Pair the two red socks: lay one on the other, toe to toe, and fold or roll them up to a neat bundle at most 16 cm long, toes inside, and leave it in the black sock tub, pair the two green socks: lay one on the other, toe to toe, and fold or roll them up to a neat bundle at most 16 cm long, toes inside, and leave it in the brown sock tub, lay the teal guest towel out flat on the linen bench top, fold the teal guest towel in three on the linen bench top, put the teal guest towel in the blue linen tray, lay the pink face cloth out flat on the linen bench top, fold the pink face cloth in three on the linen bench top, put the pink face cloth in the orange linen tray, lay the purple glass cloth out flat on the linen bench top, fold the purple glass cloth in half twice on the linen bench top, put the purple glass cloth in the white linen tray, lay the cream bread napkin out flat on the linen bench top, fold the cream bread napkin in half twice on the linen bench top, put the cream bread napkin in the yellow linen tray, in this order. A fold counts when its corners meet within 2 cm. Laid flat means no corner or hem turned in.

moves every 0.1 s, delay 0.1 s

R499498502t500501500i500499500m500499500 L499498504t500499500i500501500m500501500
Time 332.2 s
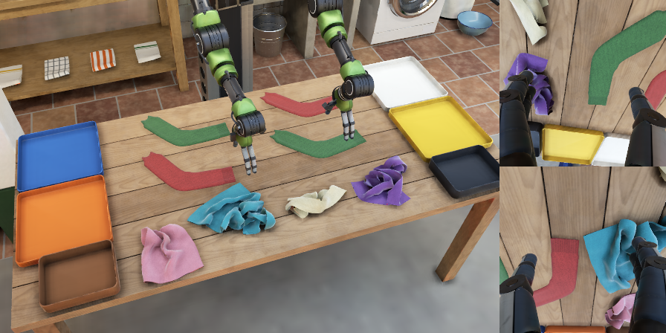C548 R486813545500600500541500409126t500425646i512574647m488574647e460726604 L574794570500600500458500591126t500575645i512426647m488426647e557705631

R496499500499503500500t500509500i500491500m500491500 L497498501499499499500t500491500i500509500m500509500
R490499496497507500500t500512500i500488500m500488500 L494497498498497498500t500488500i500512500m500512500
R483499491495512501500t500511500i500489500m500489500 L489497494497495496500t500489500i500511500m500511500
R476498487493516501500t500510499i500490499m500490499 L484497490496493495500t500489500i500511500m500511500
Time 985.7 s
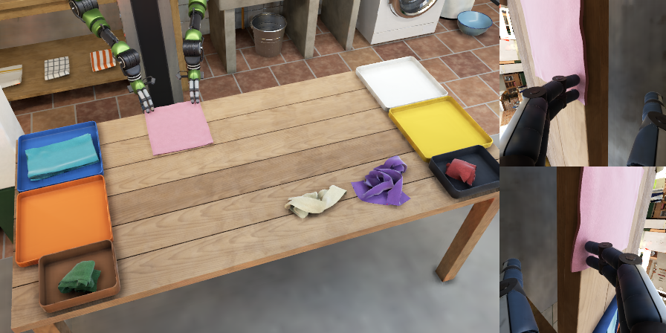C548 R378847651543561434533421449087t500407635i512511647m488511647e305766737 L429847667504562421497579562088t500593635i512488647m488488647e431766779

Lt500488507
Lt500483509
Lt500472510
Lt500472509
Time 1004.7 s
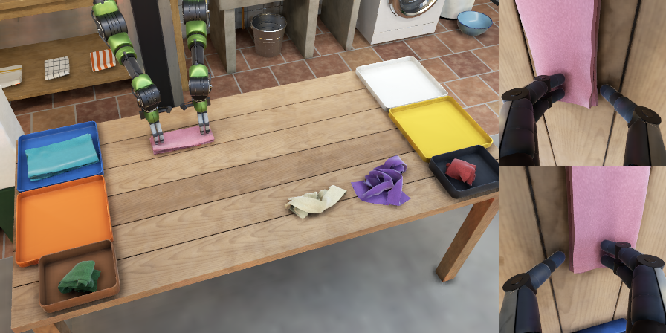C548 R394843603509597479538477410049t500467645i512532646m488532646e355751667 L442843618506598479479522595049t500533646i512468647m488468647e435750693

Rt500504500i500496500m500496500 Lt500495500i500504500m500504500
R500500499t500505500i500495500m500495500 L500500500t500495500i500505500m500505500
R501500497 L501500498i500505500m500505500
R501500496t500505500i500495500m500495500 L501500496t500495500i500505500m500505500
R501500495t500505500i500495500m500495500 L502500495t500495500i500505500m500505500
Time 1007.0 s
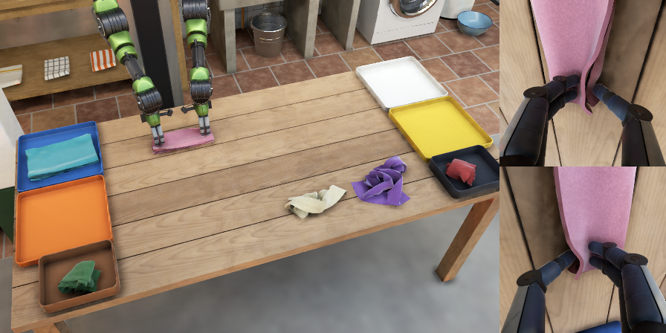C548 R396843598509597478538477410017t500482646i512516647m488516647e359743660 L444843613506597478478523595017t500522646i512488648m488486647e437742684

Rt500508497i500493498
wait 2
R498500502 L500500503
R498499503 L500499503
R498498503 L500498503500500500500
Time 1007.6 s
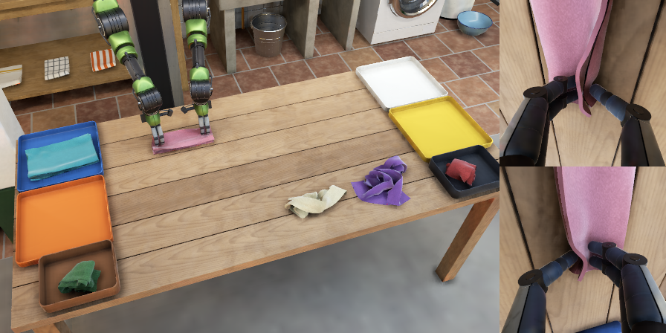C548 R396843598509597478538477410013t500485645i512515647m488515647e359743660 L444843613505597478478522595011t500518644i512490647m488489646e437743684

R498497503500500500500 L500497503499500500500
R498496503499500499500 L500496503498500500500
R498494503498500499500m500494498 L500494503497500499500
R498492502497500499500 L500493503496500499500
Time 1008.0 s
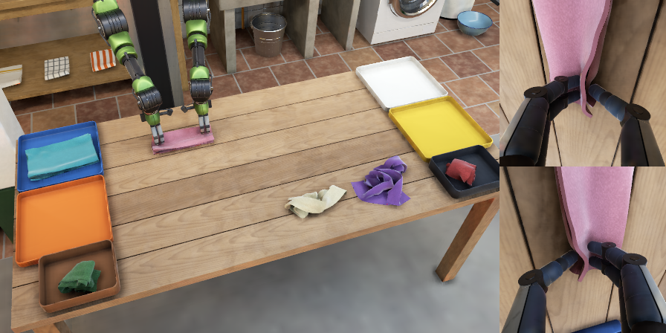C548 R396842598510597478538476411012t500485645i512515647m488515647e358745661 L444842613505597477478524595008t500517644i512491646m488491646e436745686

R498489502495500498500 L499490503495500499500i500505498
R499488502493500497500 L499488503493500498500
R499486503491500496500 L499486503491500498500
R500484502490500496500 L499484502489500498500
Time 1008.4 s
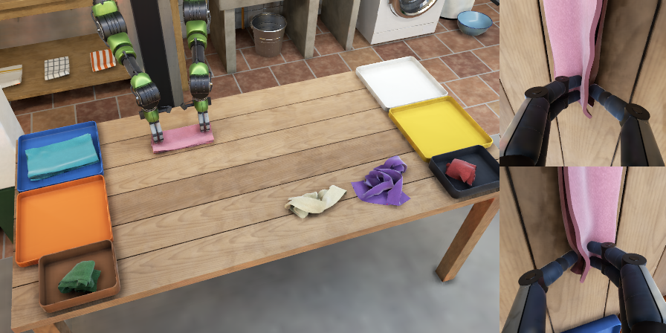C548 R396839598512595473537470412012t500486645i512514646m488514646e354751667 L444839613507596471479529593007t500516644i512492646m488492646e436751693

R499482502489500496500 L499482502489500498500
R499481501489500496500 L500481501488500497500
R499481501489500495500 L500481501488500497500
R499483501489500495500 L500483501488500497500
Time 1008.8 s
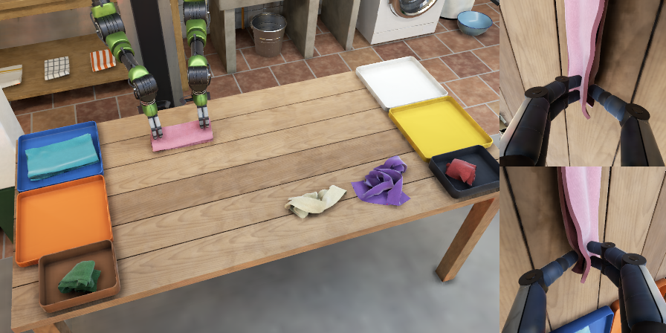C548 R396834598516591462536459416011t500486645i512514646m488514646e349758676 L444834613510591460480541589007t500516643i512492646m488491646e434758704

R499486501490500496500 L500485501490500498500m500504498
R499490501492500497500 L500489501492500498500
R500493501494500498500 L500492501494500499500
R500496501
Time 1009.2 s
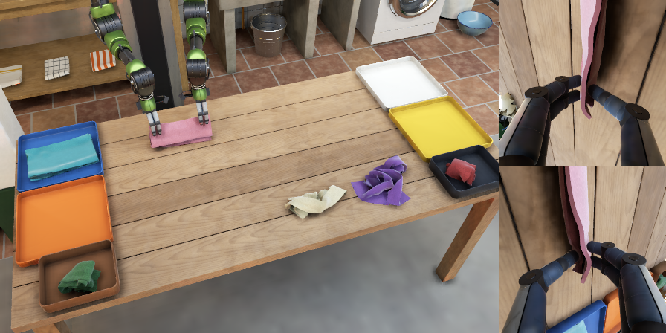C548 R396829598520586453533449421011t500486644i512514646m488514646e345762683 L444829613512586451481551584006t500515643i512492646m488492646e433762711

hold
hold
hold
R500494501498500499500 L500494502498500499500
R500487502497500498500 L500488502497500499500
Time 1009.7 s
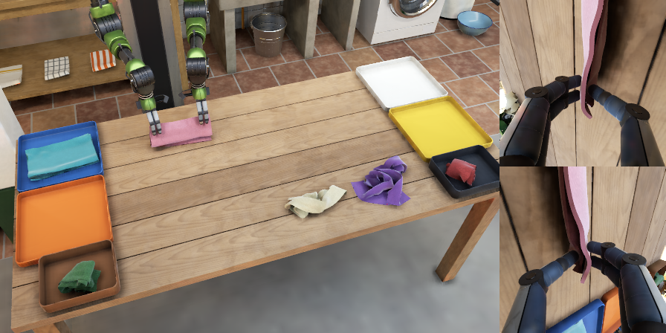C548 R396829598521585451533447422011t500486644i512514646m488514646e345763685 L444829613512585449481553583006t500515643i512492646m488492646e433763713

R500480502495500498500 L500480501494500499500
R500474501493500497500 L500475500492500498500
R500473500491500497500 L500473500491500498500
R499474497490499496500 L500474498490499498500
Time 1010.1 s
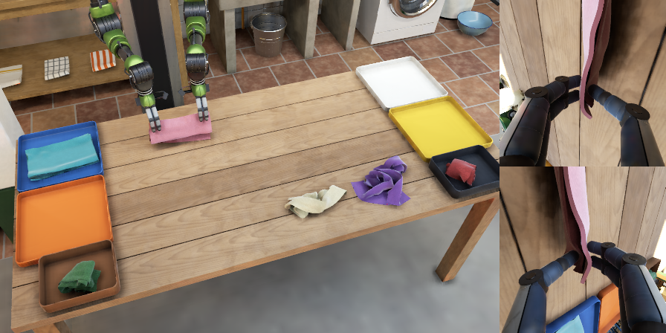C548 R396824598523582447532443425011t500486644i512514647m488514646e343764687 L444824613513582444482557580006t500515643i512492646m488492646e433764716

R497477491492496496500i500494498 L496477493491496498500
R493480484494494497500 L492481489493494498500
R491484478496493498500 L487484484495493498500
R489487474496493498500 L485488482497493499500
